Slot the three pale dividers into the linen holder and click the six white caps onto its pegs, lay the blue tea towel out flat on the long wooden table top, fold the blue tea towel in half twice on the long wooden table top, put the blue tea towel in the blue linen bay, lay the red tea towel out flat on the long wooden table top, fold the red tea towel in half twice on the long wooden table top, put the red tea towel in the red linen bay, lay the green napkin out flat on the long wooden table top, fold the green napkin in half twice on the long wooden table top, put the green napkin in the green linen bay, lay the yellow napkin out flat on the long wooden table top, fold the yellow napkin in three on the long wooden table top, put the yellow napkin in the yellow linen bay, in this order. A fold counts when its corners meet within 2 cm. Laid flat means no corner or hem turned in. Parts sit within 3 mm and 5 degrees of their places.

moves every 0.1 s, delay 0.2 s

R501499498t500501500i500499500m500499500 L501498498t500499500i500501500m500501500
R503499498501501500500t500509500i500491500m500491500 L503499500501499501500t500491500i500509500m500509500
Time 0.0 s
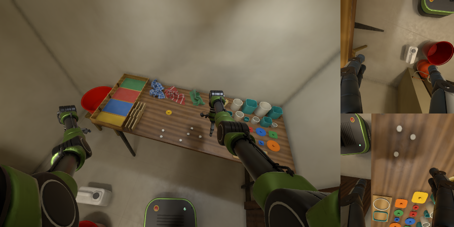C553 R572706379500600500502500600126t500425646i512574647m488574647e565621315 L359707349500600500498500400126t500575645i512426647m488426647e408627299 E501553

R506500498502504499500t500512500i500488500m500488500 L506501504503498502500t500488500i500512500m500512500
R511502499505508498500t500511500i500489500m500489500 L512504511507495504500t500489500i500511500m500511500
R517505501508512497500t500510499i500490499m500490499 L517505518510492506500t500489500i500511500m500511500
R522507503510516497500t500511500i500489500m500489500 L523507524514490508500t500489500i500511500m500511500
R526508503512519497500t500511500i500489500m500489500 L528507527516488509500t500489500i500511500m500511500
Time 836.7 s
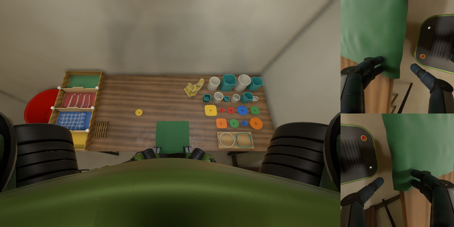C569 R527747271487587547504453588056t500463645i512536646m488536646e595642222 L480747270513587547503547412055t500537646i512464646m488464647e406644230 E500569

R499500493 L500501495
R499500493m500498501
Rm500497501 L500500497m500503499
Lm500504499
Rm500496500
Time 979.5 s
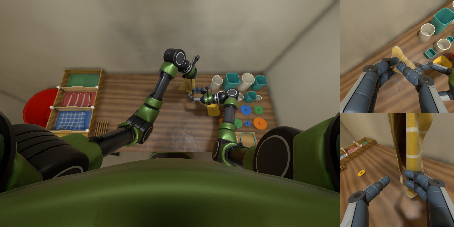C569 R535696362431546556568516571030t500476645i512523647m488523646e559651264 L527665378519583552577521440000t500507646i512495648m488496647e464642286 E500569

R489505507
R490505506
R491505505
R494503503
hold
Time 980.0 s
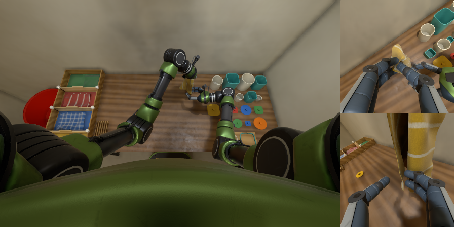C569 R531698365431546556568516571030t500476645i512523647m488523646e559651267 L527665378519583552577521440000t500507646i512495648m488496647e464642286 E500569

hold
hold
hold
hold
hold
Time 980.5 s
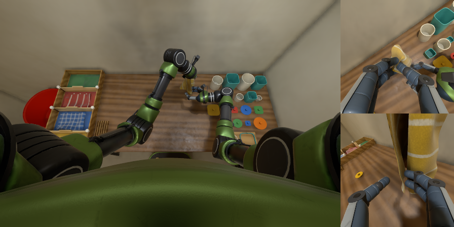C569 R530699366431546556568516571030t500476645i512523647m488523646e559650268 L527665378519583552577521440000t500507646i512495648m488496647e464642286 E500569

hold
hold
R499499499
hold
hold
hold
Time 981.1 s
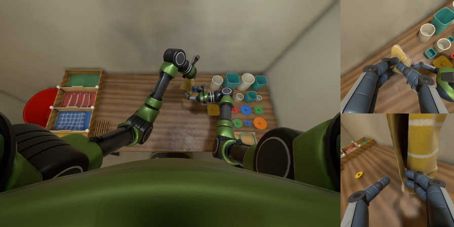C569 R530699366431546556568516571030t500476645i512523647m488523646e559650268 L527665378519583552577521440000t500507646i512495648m488496647e464642286 E500569

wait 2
R500499500t500505500i500495500m500495500
R500500500
R501500501t500505500i500495500
Rt500505500i500495500m500495500
Rt500505500i500495500m500495500
R500500500t500505500i500495500m500495500
R500500501t500505500i500495500m500495500
